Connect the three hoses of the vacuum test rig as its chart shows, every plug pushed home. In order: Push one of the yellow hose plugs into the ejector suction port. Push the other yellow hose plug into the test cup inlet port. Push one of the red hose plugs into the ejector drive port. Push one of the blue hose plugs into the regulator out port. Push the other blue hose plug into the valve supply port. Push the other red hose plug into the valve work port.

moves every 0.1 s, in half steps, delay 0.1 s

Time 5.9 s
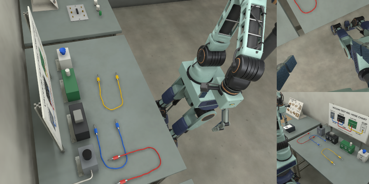C555 R595670345501600502480499598138e613582428

hold
R492502506500502500500
R478502514501506502500
R462506524502512504500
R449514534500518504490
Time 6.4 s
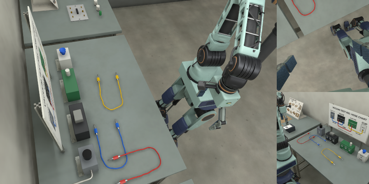C555 R592671347500600502483498599138e613582428

R435520545500522504500
R422524551501524506483
R417528553501526508500
R417528553501528508492
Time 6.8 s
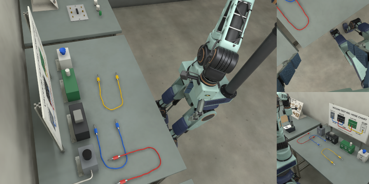C555 R577676358497600502501498600120e613582433

R417526553501526508500
R418526552503526507490
R423530553503526507500
R425532552501526508490
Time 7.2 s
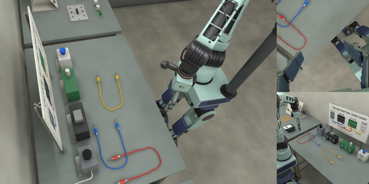C555 R557683371493600505524497597104e612582432

R424534556502526510500
R423536557502528510490
R425536554501528508500
R426536551501526508490
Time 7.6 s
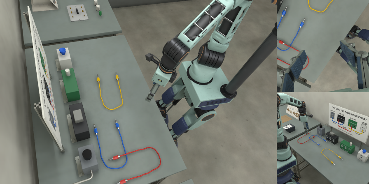C555 R542690382489599508542497591088e611582427

R426538549501526508500
R425540552502526510490
R427540553502526510500e470512434
R432540553501526508490
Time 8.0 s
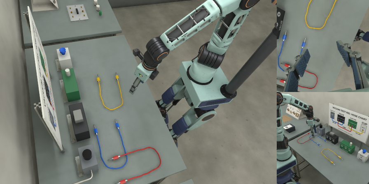C555 R526698394486598512559499581072e606583416

R431540551503526507500
R430540554505526506490
R432544553504524505500
R434548552504524505490
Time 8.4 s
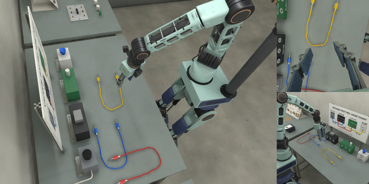C555 R511707406485597517574499567056e595588401

R434552554506524504500
R437554550504524505494
R439556550504524505500
R437558550505524506500
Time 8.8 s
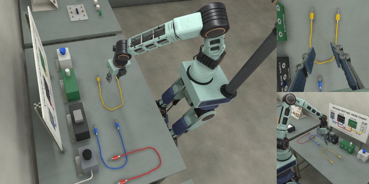C555 R496720419488596524587499550045e574601390

R435560551505524506500
R438560552504524505500
R445556549504522505500
R451554542504518505500
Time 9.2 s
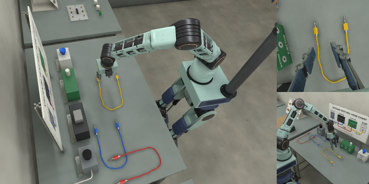C555 R484732430490595530594499535045e561612388

R460544533503514503500
R471532524502512504500
R484518514
R495508504
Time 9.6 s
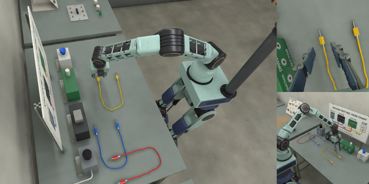C555 R476741437492594533597500524045e550624389

R500500500
hold
R500500500500500500503
R498506501
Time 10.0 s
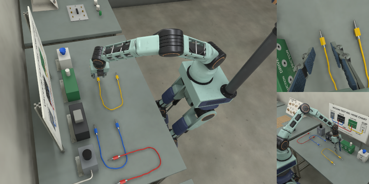C555 R476741437491594533597501524045e549625389

R499512503500500500494
R498522505
R498532510500502500493
R496538511
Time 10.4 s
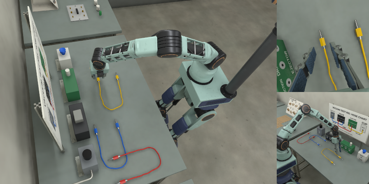C555 R475745438492594533597500524039e548627390

R495542513
R495542513
R497540512500500500497
R500530509
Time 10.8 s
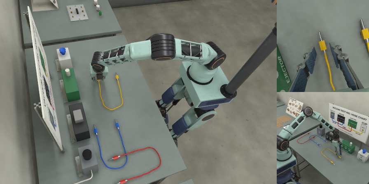C555 R474754441492594533597500523037e543633391

R501522506501500502500
R500512504
hold
hold
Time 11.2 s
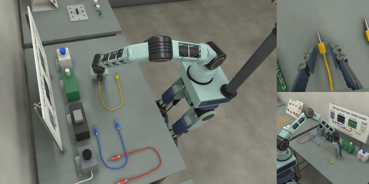C555 R474758442492594533597500523036e542636392

R500500500500500500464
hold
hold
hold
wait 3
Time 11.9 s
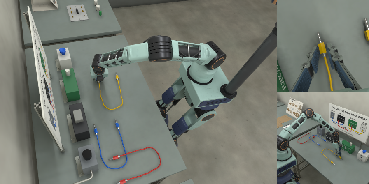C555 R474758442492594533597500523017e541636392

hold
hold
hold
R499490498500494500500
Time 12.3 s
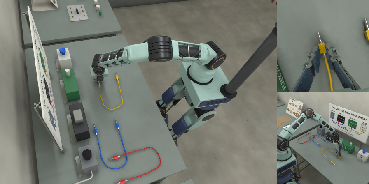C555 R474758442492594533597500523016e541636392

R499480494500488500500
R500468491500482500500
R501464488499476498500
R502472486499470498500
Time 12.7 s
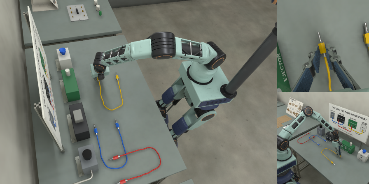C555 R474753441488594532594501534016e544631392

R502482486500466500500
R501490487500464500500
R500492485499464498500
R500492485499466498500
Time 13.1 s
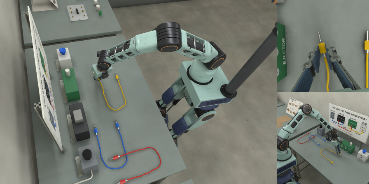C555 R475749437480594528582500557016e547623395

R497492484498466501500
R497494484498464501500
R497494484500464500500
R496496482500464500500
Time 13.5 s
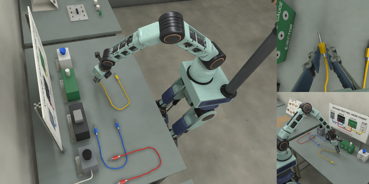C555 R474748434474594521563500577016e549618401

R494496483500464500500
R493496484498464501500
R492496482497464499500
R493498484499464498500
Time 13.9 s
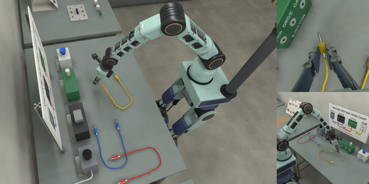C555 R473747430469594513540500592016e550614409

R492498482500464500500
R492498482498464501500
R491500484498464501500
R488500483500464500500
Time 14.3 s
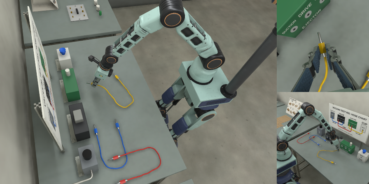C555 R471747426467594504513500599016e549612419

R487500482500464500500
R485502482498464501500
R482504484498466501500
R480504485500468500500
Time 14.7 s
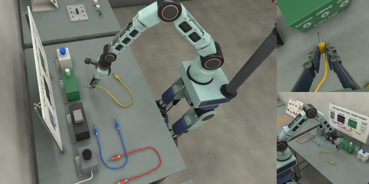C555 R467747423466594495486500599016e548613429

R481502487500472500500
R485502491498480501500
R490502493498486501500
R496500495
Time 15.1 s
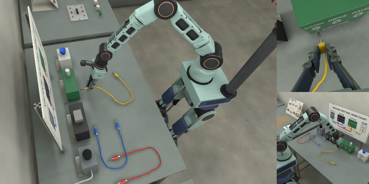C555 R463748420468594488466501594016e545617438

R499500498500498500500
hold
hold
hold
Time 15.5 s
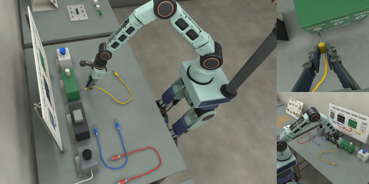C555 R463748420468594488466501594016e545617438

hold
hold
R497502499
R494504496
R492504497
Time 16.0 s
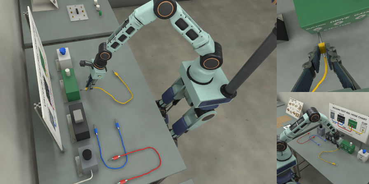C555 R463748420468594488466501594016e545618438

R492502497
R492500497
R492500497
R492500497
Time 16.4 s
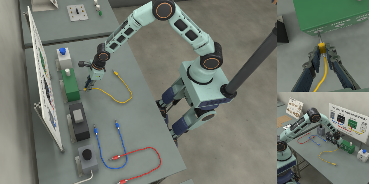C555 R461748419468594488466501594016e544619437

R490498498
R489498496
R489502496
R494502496
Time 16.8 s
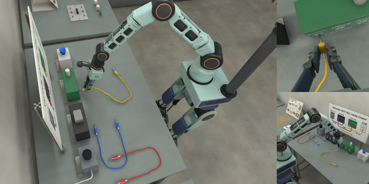C555 R459748418468594488466501594016e543620437

R492502497
R492502497
R492502497
R491502495
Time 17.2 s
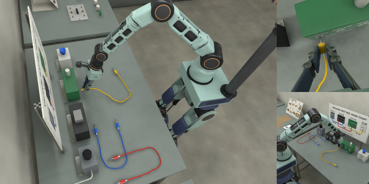C555 R459748418468594488466501594016e543621436

R489500496
R489500494
R487500495
R500500500500500500500
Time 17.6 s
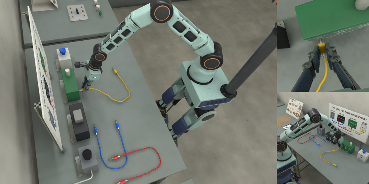C555 R457748417469594488466501594016e542621436

hold
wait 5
R499500498
R497500499
R497500497
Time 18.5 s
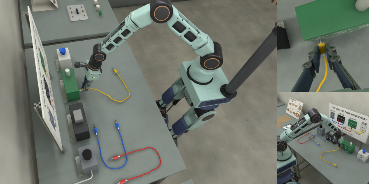C555 R457748417469594488466501594016e542621436

R494500496
hold
R491502495
R489502496
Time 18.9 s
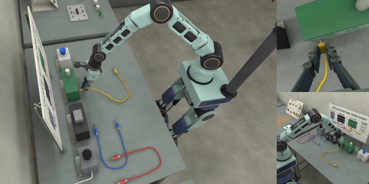C555 R457748417469594488466501594016e542622436

R487502495
R486502493
R486502493
R484502494
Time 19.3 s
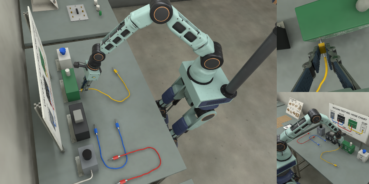C555 R457748417470595488466501594016e541622435

R481502493
R481502493
R481502491
R481502491
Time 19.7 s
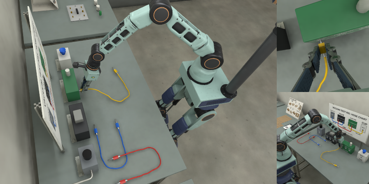C555 R456748417470595488466501594016e541623435

R481502491
hold
R483502492
R483502492
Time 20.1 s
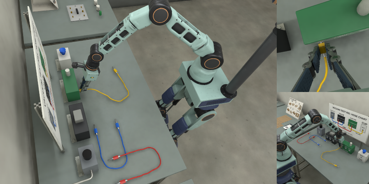C555 R455748417470595488466501594016e540623435

hold
hold
hold
hold
R483502492
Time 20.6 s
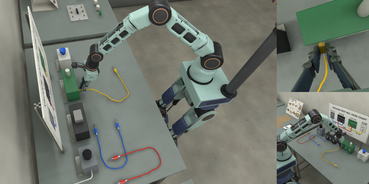C555 R454748416470595488466501594016e540624435

hold
R481502491
hold
R481502491
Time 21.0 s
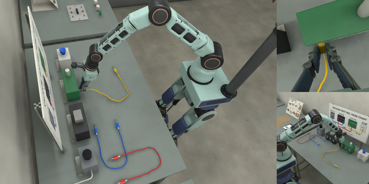C555 R454748416470595488466501594016e540624434

R479502492
hold
hold
R478502490
R476502491
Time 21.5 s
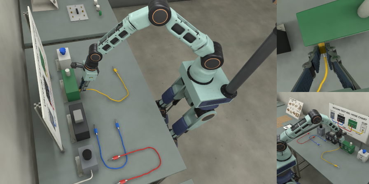C555 R454748416471595488466501594016e540624434

R474502490
R473502488
R470502487499500507500
R470500487
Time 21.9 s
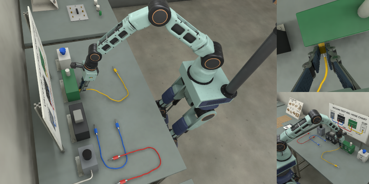C555 R454748416472595489466501594016e539625434

R467500486
hold
hold
R473500488
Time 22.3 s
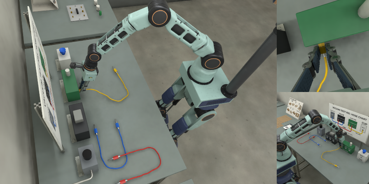C555 R454748416472595489466501594016e539625434

R476500491
R481500491
R484500494
R489500494
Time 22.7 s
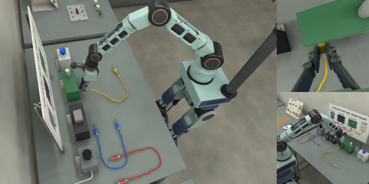C555 R454748416471595489465501594016e540624434

R494500496
R497500497
R502500499
R504500500
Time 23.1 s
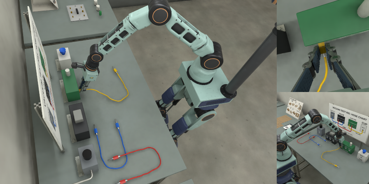C555 R454748416469594488466500594016e540623434

R509500500
hold
hold
hold
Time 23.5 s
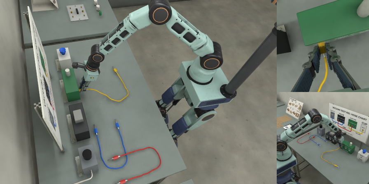C555 R454748416468594488466500594016e541622435

R504500500
R502500499499500498522
hold
R500500500
hold
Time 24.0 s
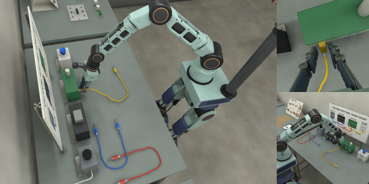C555 R455748416468594488466501594037e541623435

R501498502
R504484505
R509468505
R516454506
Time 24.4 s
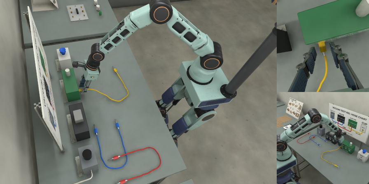C555 R455746417468594488466501594039e542622435

R516448506
R511466504
hold
R500502500
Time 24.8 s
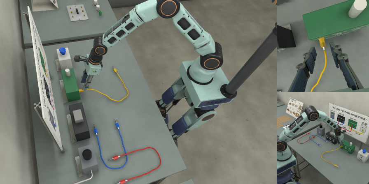C555 R458737418468594488466500594039e547615436

hold
hold
R504500505500504500500
R511500510500512500500
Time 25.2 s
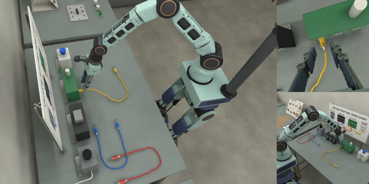C555 R458738418468594488467501594039e547615436

R519500518500520500500
R525498526500526500500
R533500533500532500500
R535500539500536500500
